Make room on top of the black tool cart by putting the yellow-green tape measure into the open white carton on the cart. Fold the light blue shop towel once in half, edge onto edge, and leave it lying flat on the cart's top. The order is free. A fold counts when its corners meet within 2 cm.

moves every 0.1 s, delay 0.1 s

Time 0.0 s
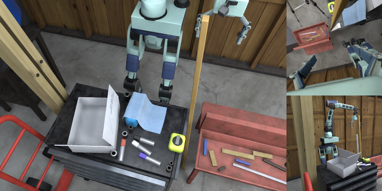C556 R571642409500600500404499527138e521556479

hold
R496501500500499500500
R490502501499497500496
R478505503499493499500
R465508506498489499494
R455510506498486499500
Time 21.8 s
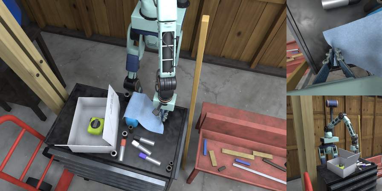C556 R523742380500600500404500527005e519598427

R500503500
hold
R500502500
hold
hold
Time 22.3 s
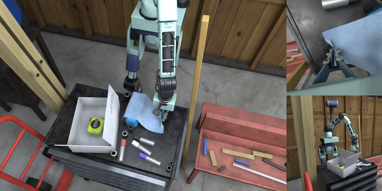C556 R523742380500600500404500527002e519598427

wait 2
R500496500500500499500
R499488500
R498475500499500497500
R498463500499500496500
R498456499499500496500
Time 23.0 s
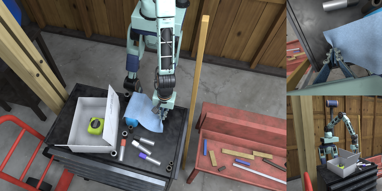C556 R523736380502600499404502527001e517593429

R500454498499500495500
R502455498499500494500
R503456498499500494500
R506457498499500494500
R508459497499500493500
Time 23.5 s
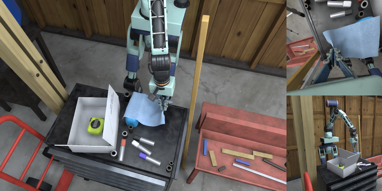C556 R524712379511599496404512527001e509578442

R513464495499500492500
R518472493498500490500
R522492492498499490500
R522509491498500491500
R520521492498500493500
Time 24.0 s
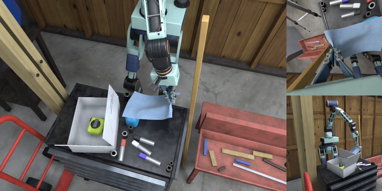C556 R532696376526596493407527526001e504572448

R516525495498500496500
R512527497
R509528498
R506523498
R503515499
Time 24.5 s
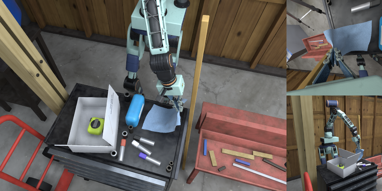C556 R540709373532594491409534525001e502581440

R502507500
hold
R500500501500500499500
hold
hold
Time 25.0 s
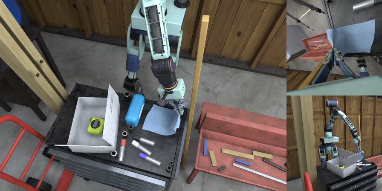C556 R541714373533594491409534525001e502583438

hold
R496503500501502502500
R490507502501503504500
R482513504502506507500
R475518507503508510500
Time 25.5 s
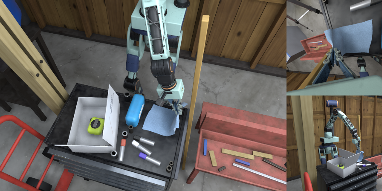C556 R539715374530595491409532527001e503583437

R471520508504507511500
R470520510504504512500
R471520511504500512500
R474521511504498511500
R478521509504497509500
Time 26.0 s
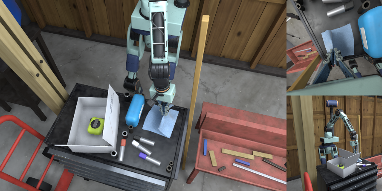C556 R524726378511599495408511537001e512586435

R480521508503497507500
R484519507501498505500
R486517506
R489513504
R491508503
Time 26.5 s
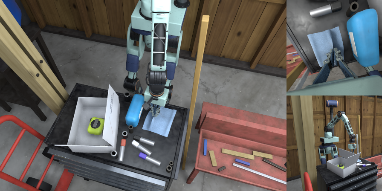C556 R514736383500600500406500533001e515592430

R495504502
hold
hold
hold
R500500500500500500524
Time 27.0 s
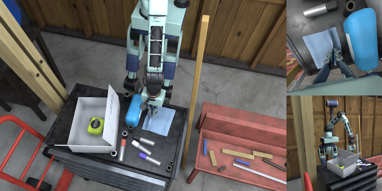C556 R511739384500600500406500533001e513593429

hold
hold
hold
hold
hold
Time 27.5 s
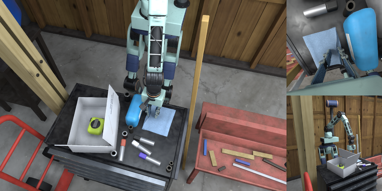C556 R511739384500600500406500533026e513593429

R500497500
R500492500
R500482500
R500471501
R500461498
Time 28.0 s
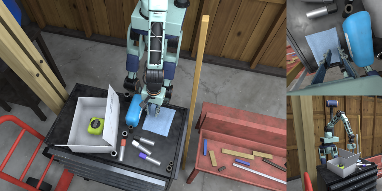C556 R511733384500600499406500533026e513590431

R501455495
R503453489501500500536
R506455481
R507462476501500500540
R508469473500500500540
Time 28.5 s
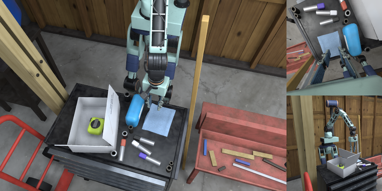C556 R513709378500600500406500533039e515578441

R507477477500500500540
R505485484500500500540
R502493492
hold
hold
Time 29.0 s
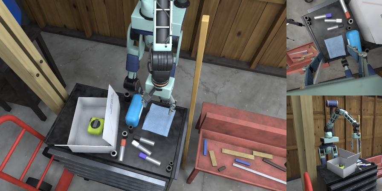C556 R515700369500600500406500534099e516579441

R500500500
hold
hold
hold
hold
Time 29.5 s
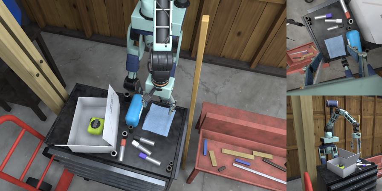C556 R515699369500600500406500534099e516579441

hold
hold
hold
hold
hold
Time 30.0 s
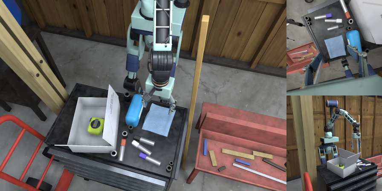C556 R515699369500600500406500534099e516579441

done
